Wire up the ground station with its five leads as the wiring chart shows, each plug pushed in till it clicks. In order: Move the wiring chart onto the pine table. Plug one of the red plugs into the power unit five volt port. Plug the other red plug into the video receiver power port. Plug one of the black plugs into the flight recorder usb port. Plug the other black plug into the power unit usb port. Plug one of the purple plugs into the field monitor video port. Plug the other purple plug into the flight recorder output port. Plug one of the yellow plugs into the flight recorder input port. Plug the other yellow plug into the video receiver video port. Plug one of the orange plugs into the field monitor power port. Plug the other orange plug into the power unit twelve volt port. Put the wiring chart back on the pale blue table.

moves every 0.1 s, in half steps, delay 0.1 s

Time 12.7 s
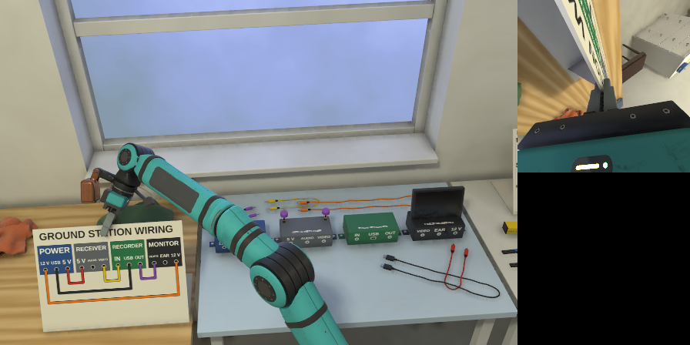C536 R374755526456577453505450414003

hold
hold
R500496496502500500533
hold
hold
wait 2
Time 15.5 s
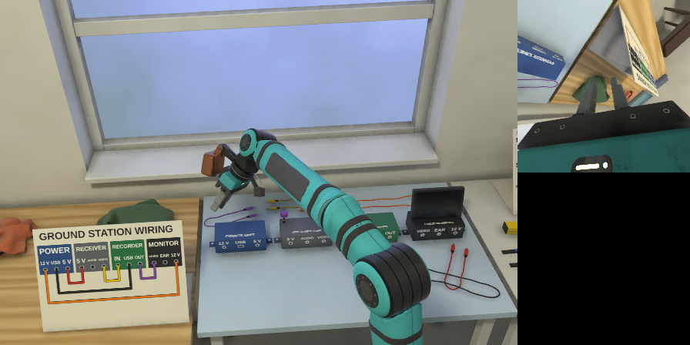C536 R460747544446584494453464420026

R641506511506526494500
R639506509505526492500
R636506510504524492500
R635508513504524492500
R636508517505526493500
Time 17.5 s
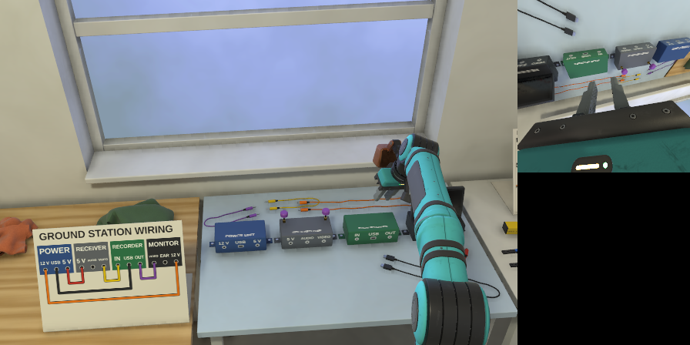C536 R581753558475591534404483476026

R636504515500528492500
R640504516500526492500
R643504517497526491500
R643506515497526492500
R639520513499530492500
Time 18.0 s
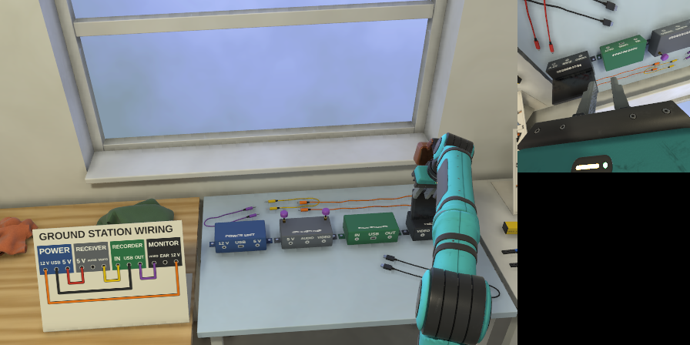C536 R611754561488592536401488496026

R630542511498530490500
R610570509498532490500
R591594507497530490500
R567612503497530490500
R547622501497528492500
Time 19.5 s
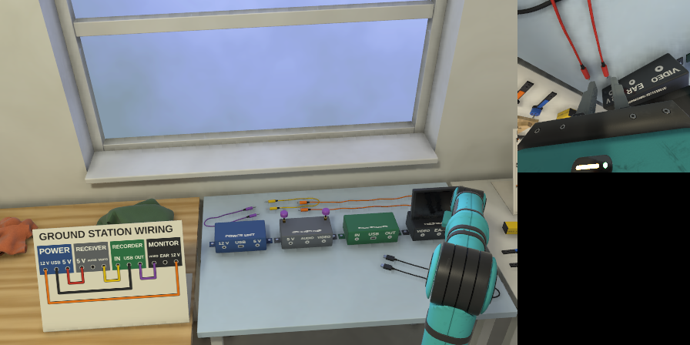C536 R642803563513594531408500538026

hold
hold
R497498499
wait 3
R499514503502500499495
R498530505
R498546505500498500500
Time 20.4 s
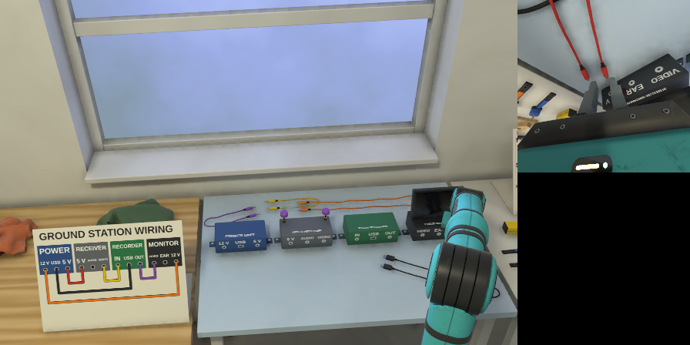C536 R641806563513594532408500538021

R500548504
R500540500
R499528498
hold
R499504498
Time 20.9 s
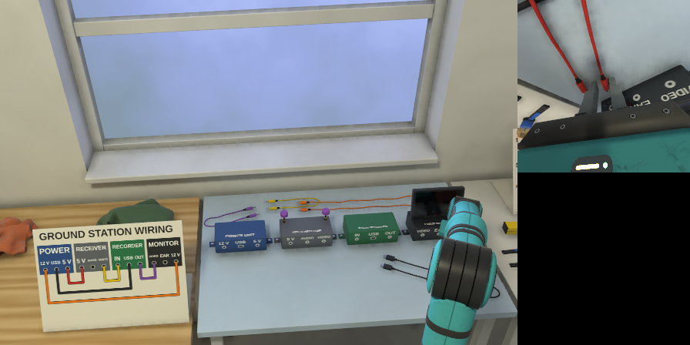C536 R641814564513594532407500537021

hold
R500498500500500500479
hold
hold
hold
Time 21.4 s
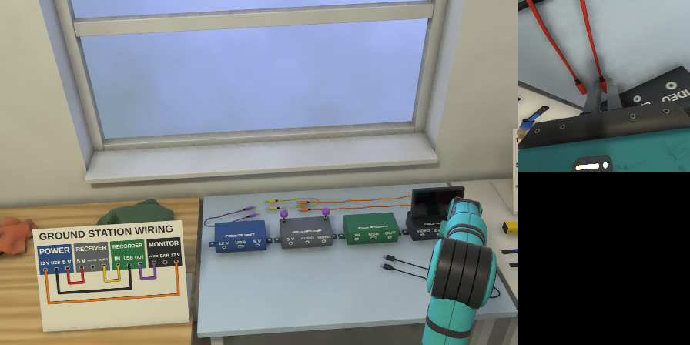C536 R641814564513594532407500537011

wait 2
R499476496
R494454490
R476430467502496499500
R456420444502494499500
R439416427500492500500
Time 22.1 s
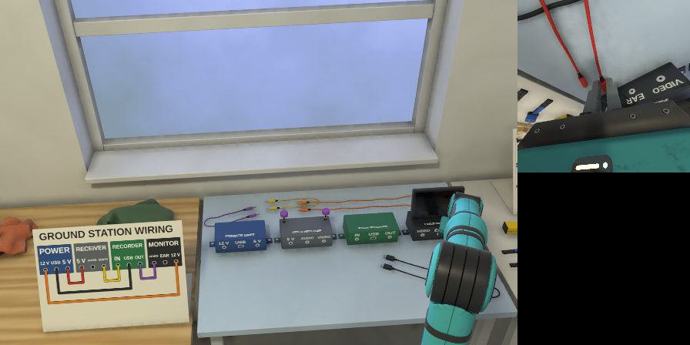C536 R638805560512594532407500536011

R430416424500492500500
R420426423498490501500
R409434424499490503500
R395448428499490503500
R387458435501490502500
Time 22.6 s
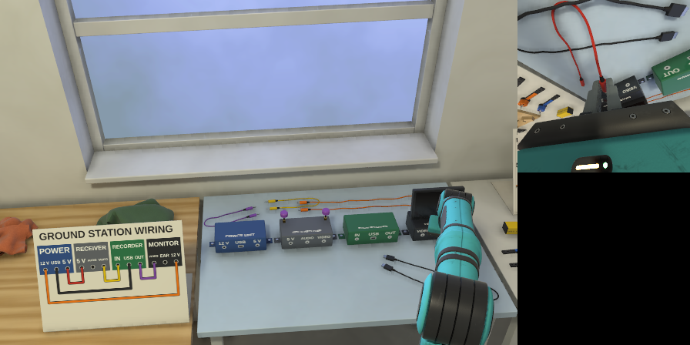C536 R620789543510594533404500529011

R380466440500490500500
R376470444500490500500
R369474444498492501500
R364478446499490502500
R364482455499490502500
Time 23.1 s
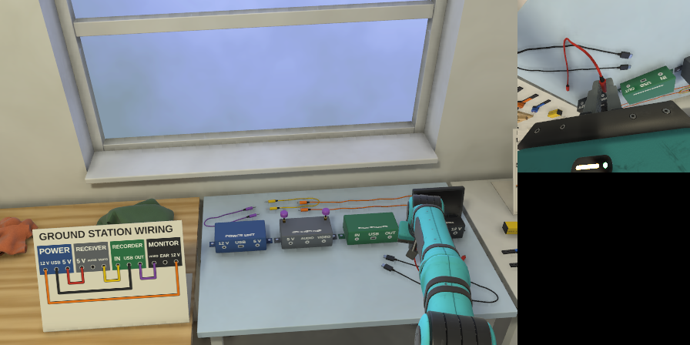C536 R592783531508594534403501522011

R367486465500490502500
R365492479500490502500
R361496489500490502500
R357504498498490502500
R358510501498490502500
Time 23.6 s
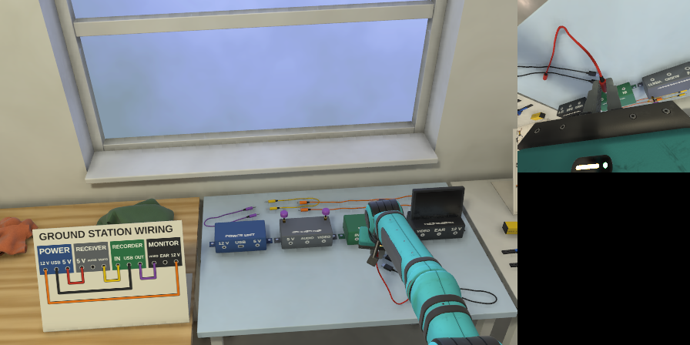C536 R563781526506594534401501515011

R361514503500490502500
R363514501500490502500
R364514505500490502500
R364514509500490502500
R365520519500490502500
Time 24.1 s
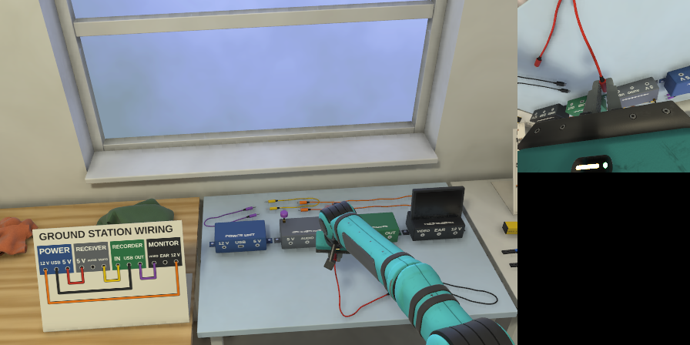C536 R533785527504594534400501508011

R368526528500490502500
R368534540500490502500
R370538552500492502500
R374542556500492502500
R379544559500490502500
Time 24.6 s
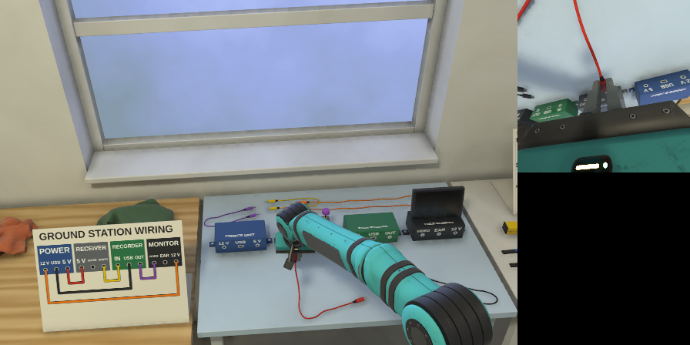C536 R505792536501594534400501501011

R383548557500490502500
R390552556500490502500
R411558552500492502500
R436558548
R466548540
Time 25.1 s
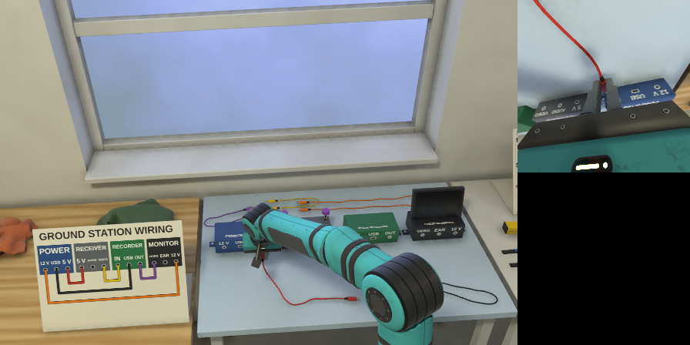C536 R483804548499594534400500495011

R484532533
R497514520
hold
hold
R500498498
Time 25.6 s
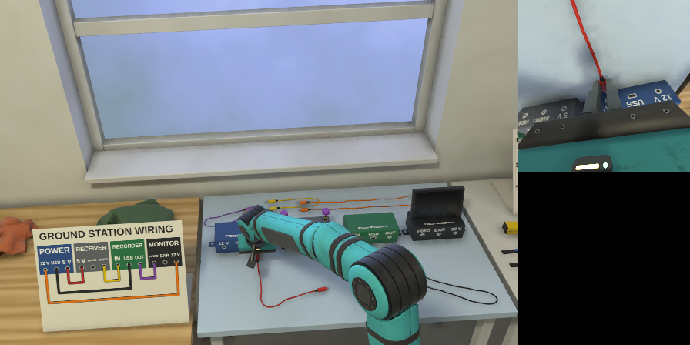C536 R481808553498594534400500494011

hold
hold
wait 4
R501498514
R502498530498498500500
R500500540
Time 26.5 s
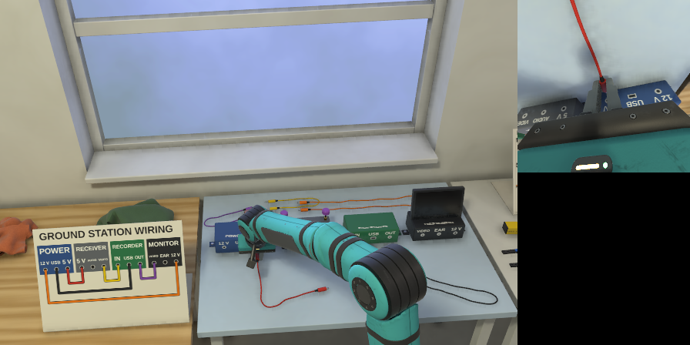C536 R481808554498594534400500494011

R500500534498500500500
R499500520
R500498508500500500500
hold
hold
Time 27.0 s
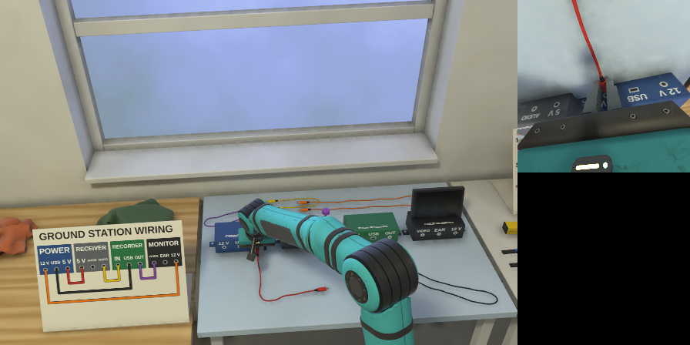C536 R481809560498595532400500494011

hold
R502496498
R506494498
R506494502
R504496506
R500496508
R499496510
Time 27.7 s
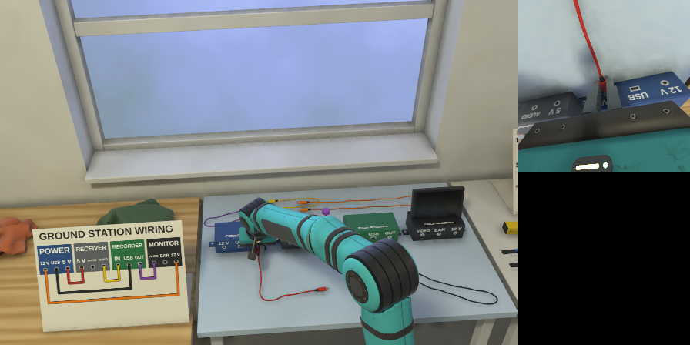C536 R482809561498595532400500494011

R500496508
R499496510
R499496512
R499496514
R499496514
